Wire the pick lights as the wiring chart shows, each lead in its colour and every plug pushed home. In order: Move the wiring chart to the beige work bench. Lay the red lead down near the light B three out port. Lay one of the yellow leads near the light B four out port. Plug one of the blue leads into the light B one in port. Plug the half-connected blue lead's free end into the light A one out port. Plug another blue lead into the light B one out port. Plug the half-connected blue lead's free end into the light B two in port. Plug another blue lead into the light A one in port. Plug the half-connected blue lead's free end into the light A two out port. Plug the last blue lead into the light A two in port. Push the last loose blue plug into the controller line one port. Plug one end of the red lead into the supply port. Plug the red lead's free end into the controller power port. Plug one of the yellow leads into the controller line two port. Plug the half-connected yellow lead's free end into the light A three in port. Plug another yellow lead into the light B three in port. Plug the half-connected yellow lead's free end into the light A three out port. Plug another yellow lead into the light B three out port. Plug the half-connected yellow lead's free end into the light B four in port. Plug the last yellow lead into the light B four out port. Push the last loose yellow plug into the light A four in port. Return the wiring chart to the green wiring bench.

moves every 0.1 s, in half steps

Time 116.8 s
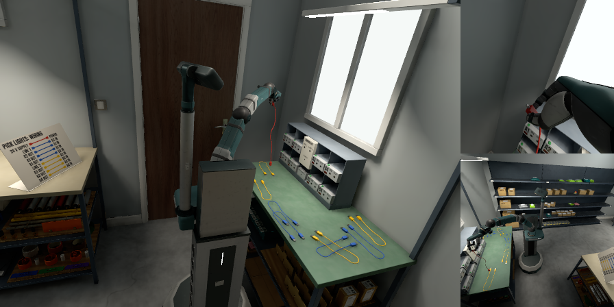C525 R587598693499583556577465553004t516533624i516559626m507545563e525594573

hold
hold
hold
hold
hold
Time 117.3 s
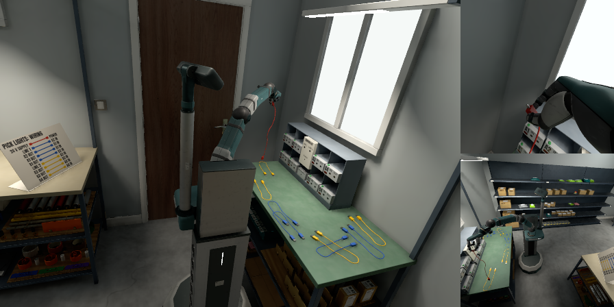C525 R587598693499583556577465553004t516533624i516559626m507545563e525594573

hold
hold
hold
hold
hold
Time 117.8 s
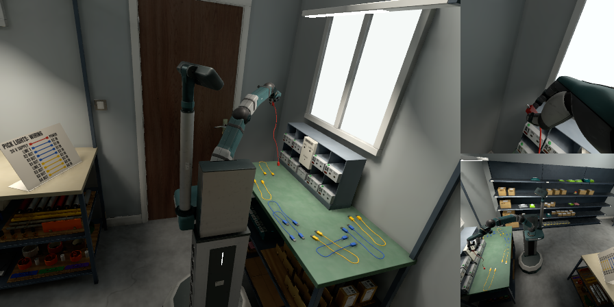C525 R587598693499583556577465553004t516533624i516559626m507545563e525594573

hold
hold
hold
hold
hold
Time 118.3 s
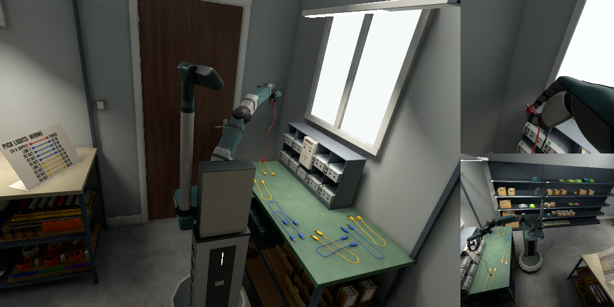C525 R587598693499583556577465553004t516533624i516559626m507545563e525594573

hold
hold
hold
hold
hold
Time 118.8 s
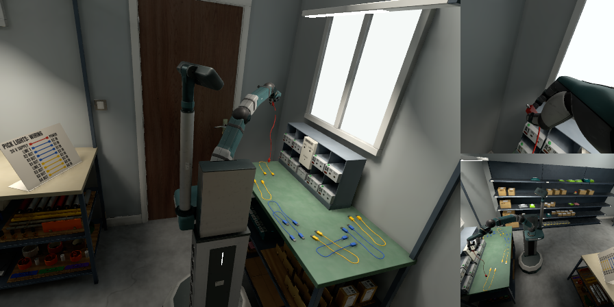C525 R587598693499583556577465553004t516533624i516559626m507545563e525594573

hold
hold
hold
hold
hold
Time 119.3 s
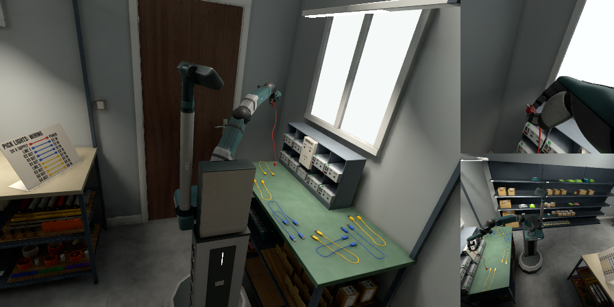C525 R587598693499583556577465553004t516533624i516559626m507545563e525594573

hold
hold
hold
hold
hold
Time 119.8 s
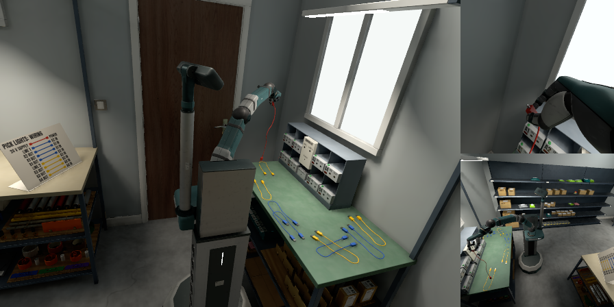C525 R587598693499583556577465553004t516533624i516559626m507545563e525594573

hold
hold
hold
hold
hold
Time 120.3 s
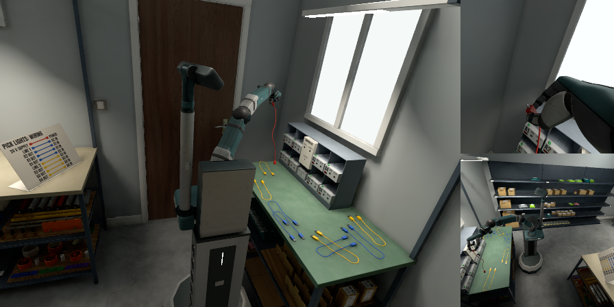C525 R587598693499583556577465553004t516533624i516559626m507545563e525594573

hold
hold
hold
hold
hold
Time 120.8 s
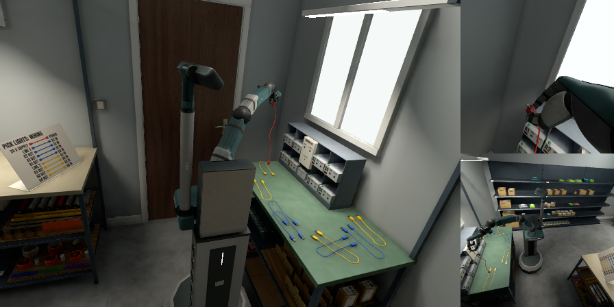C525 R587598693499583556577465553004t516533624i516559626m507545563e525594573

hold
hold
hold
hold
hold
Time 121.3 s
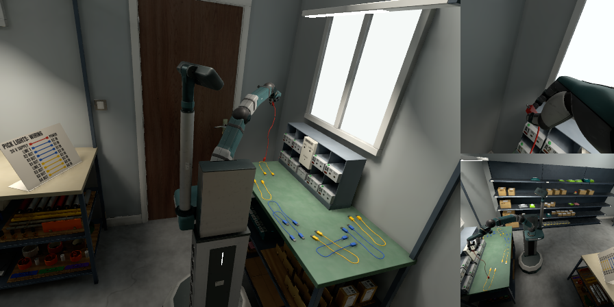C525 R587598693499583556577465553004t516533624i516559626m507545563e525594573

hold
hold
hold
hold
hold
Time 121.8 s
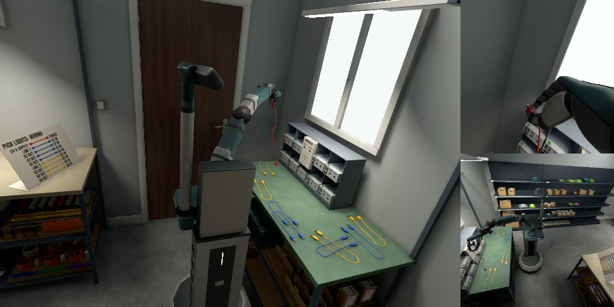C525 R587598693499583556577465553004t516533624i516559626m507545563e525594573

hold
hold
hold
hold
Rt500510497
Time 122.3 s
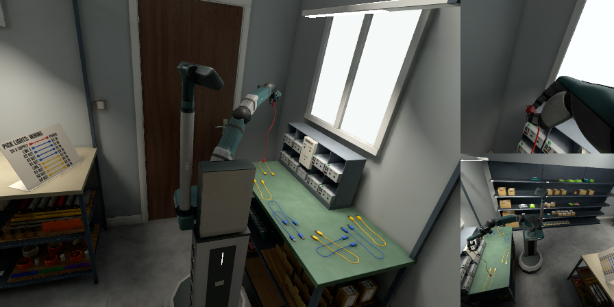C525 R587598693499583556577465553004t516533624i516559626m507545563e525594573

hold
hold
hold
hold
hold
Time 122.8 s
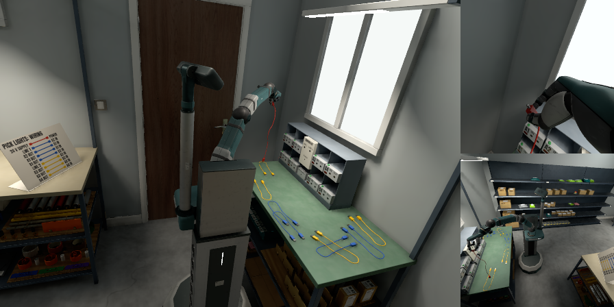C525 R587598693499583556577465553004t515533624i516559626m507545563e525594573

hold
hold
hold
hold
hold
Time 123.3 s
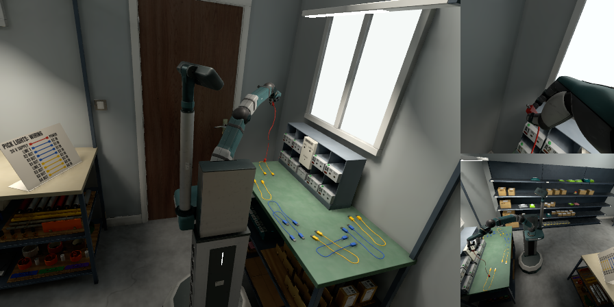C525 R587598693499583556577465553004t515533624i516559626m507545563e525594573

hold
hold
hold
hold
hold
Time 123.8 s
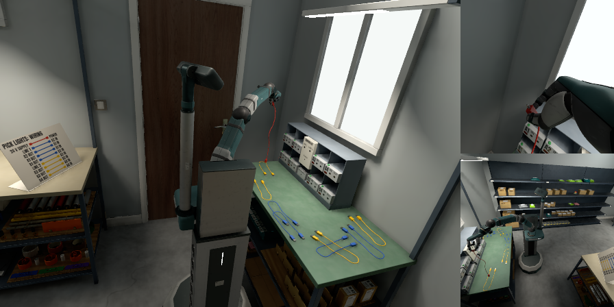C525 R587598693499583556577465553004t515533624i516559626m507545563e525594573

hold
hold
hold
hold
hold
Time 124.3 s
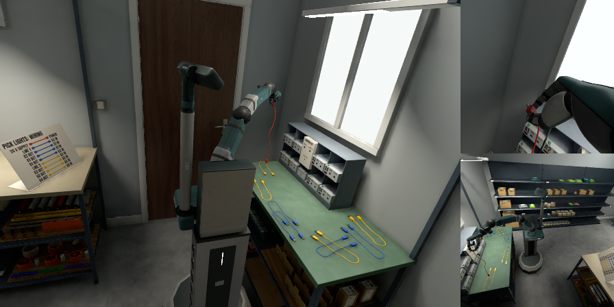C525 R587598693499583556577465553004t515533624i516559626m507545563e525594573

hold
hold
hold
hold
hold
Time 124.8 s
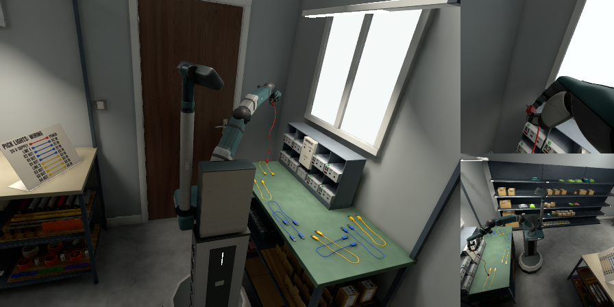C525 R587598693499583556577465553004t515533624i516559626m507545563e525594573

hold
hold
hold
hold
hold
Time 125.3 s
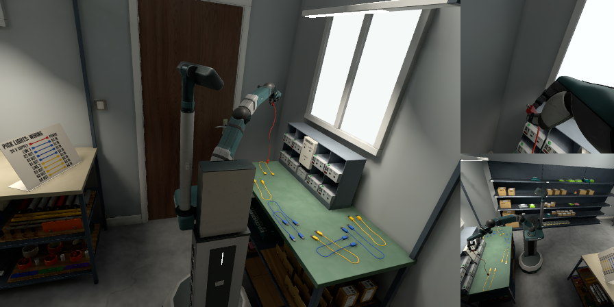C525 R587598693499583556577465553004t515533624i516559626m507545563e525594573

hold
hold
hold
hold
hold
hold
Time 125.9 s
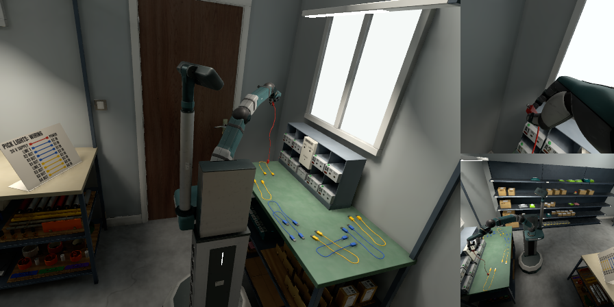C525 R587598693499583556577465553004t515533624i516559626m507545563e525594573

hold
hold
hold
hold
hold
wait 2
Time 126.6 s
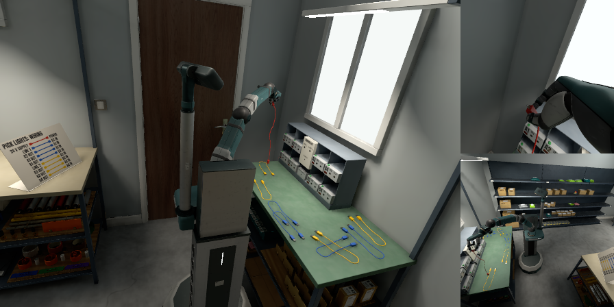C525 R587598693499583556577465553004t515533624i516559626m507545563e525594573

R516498468500508506500
R533498435498516511500
R544496412496520516500t501511497i501489496
R549498404496522519500t502514496i502486495
R552500398496526519500t502516495i503484494
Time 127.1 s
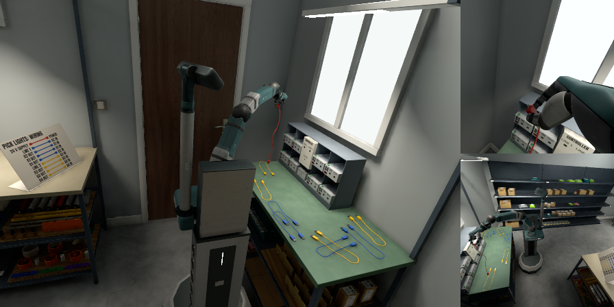C525 R595598676497583555587475542004t515533624i516559626m507545563e523588563

R556500391496526519500t502519493i503482493
R559500388495528520500t502520492i503480491
R560500386496530521500t503522491i504478490
R560500386498532520500
R559498385498532520500
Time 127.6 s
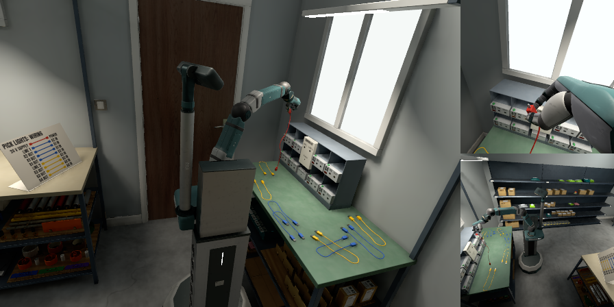C525 R610598647497583555598493516003t516534624i516559625m507545563e522583551

R559498388498532520500t502522492
R560498389499532518500
R561500388499534518500
R560500386499534518500
R561500385499534518500
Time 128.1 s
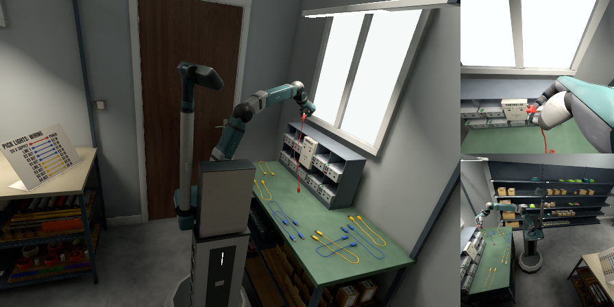C525 R623598620498583556599510488003t515534624i516558625m507545563e525583545

R561502385502536518500
R561502385502536518500
R560500386502536518500
R557504392502534518500
R551512399501532517500
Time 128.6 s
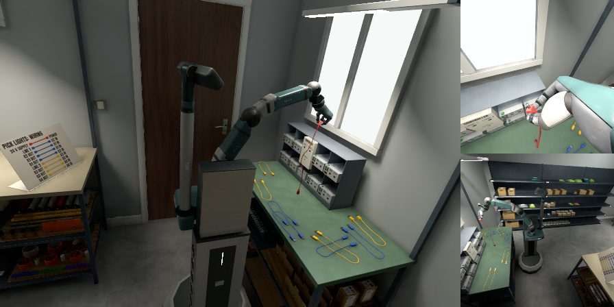C525 R640598588504582558585528455003t515534624i516558625m507545563e536586542

R537524417499526518500
R525536436498518520500
R513552460496512521500
R502566477495506520500t502516494i502485494m500500499
R491576489496502519500t501510497i501491497
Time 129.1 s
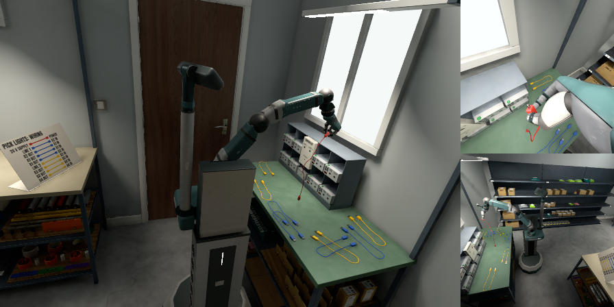C525 R646610574497583556570541442003t515534624i516559625m507545563e544591540

R483580495495498517500t502511497i502490497
R477584498496498513500
R474590498496498510500t501513496i502486496
R469592495497498509500t501516495i502484494
R466592495497498509500t502518494i503482493
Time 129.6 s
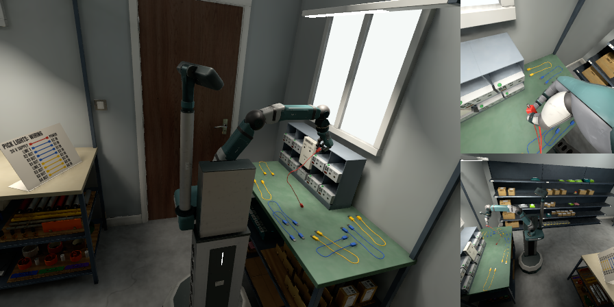C525 R639634573487584553565548441003t515534624i516559626m507545562e538587539

R466592495497498506500t503520492i504480491
R467592494497498506500t503522491i504478490
R467592494497498506500
R469592495497496509500
R470592497497496509500
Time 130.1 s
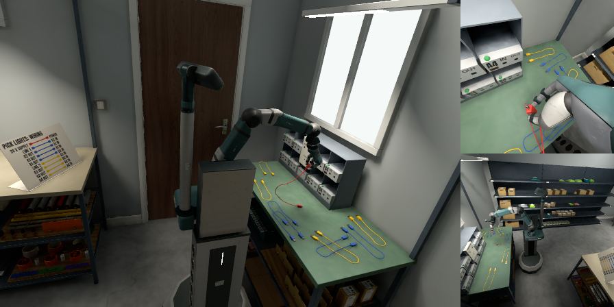C525 R630657572481584551564550442002t514535623i521559626m507545562e534585538

R472594495499498507500t505518494i498481492
R473596497497498506500t506511497i497487495
R474596498497498506500t507509497i498489496
R483592506497498506500t506510497i500491497
R493588516497496506500t503513496i501489496
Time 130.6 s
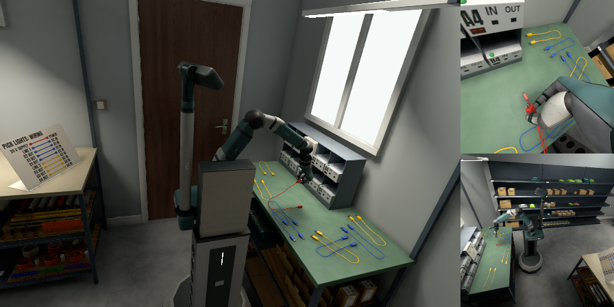C525 R623683572474583549562553442004t517533624i517559625m507545562e539588540

R510580534499494504500t500511497i500491497
R526572549500492503500i501489497
R540568557500490500500t500513496i502487496
R547566561500490500500t501516495i503484494m500500501
R546562554500494500500t501518494i503482493
